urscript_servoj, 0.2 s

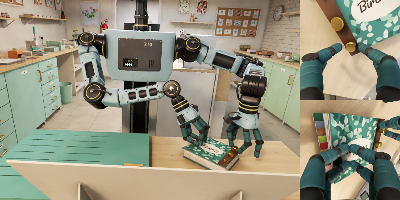R joints 44 -10 -76 87 21 -71 33, 395 248 52, 39 50 -77, 47 61 64, 0, tips 19 -8 127, 19 6 128, -19 7 128, -19 -7 128. L joints 39 73 -43 106 -104 91 -134, 431 379 60, -1 0 -100, -95 -32 0, 27, tips 18 22 131, 19 -21 131, -19 -56 131, -19 56 131. Torso joints 683. Base. Camera 1062 40 441, -94 2 -33, 0 100 4
servoj([0.7740, -0.1747, -1.3278, 1.5150, 0.3635, -1.2324, 0.5820]) # right
rq_move(255) # right
set_thumb([0.019, -0.008, 0.127]) # right
set_index([0.019, 0.006, 0.128]) # right
set_middle([-0.019, 0.007, 0.128]) # right
set_ring([-0.019, -0.007, 0.128]) # right
servoj([0.6721, 1.2723, -0.7579, 1.8559, -1.8148, 1.5827, -2.3326]) # left
rq_move(194) # left
set_thumb([0.018, 0.022, 0.131]) # left
set_index([0.019, -0.021, 0.131]) # left
set_middle([-0.019, -0.056, 0.131]) # left
set_ring([-0.019, 0.056, 0.131]) # left
set_torso([0.683])
set_base([0.000, 0.000, 0.0000])

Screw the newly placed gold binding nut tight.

servoj([0.7718, -0.1740, -1.3315, 1.5099, 0.3576, -1.2254, 0.5833]) # right
rq_move(242) # right
set_thumb([0.019, -0.012, 0.130]) # right
set_index([0.019, 0.010, 0.130]) # right
set_middle([-0.019, 0.011, 0.129]) # right
set_ring([-0.019, -0.011, 0.130]) # right
servoj([0.6379, 1.2901, -0.7328, 1.8988, -1.8047, 1.5794, -1.7402]) # left
rq_move(193) # left
set_thumb([0.018, 0.021, 0.131]) # left
set_index([0.019, -0.022, 0.131]) # left
set_base([0.000, 0.000, 0.0002])
